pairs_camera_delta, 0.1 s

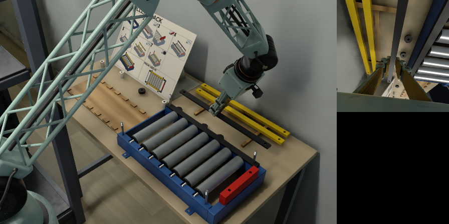R 184 -13 1400, -28 48 83, -73 45 -51, 21. Camera 990, 0 -76 -65

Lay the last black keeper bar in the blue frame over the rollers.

position x=-17 y=-25 z=-45 rotation rx=-0.1 ry=-0.4 rz=+0.2 grip=-10
